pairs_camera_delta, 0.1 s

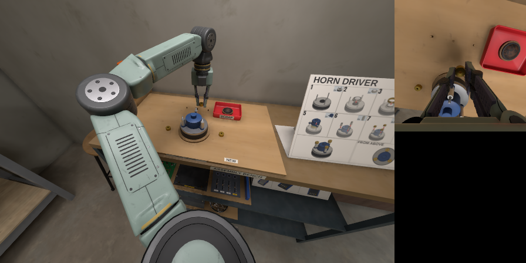R 19 -140 621, 0 71 71, 100 1 -1, 20. Base. Camera 437, 0 -71 -70

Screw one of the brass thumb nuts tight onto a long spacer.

position x=-2 y=-8 z=-16 rotation rx=+0.0 ry=-15.6 rz=-15.5 grip=-9 | base forward=+0 left=+0 turn_left=+0.0
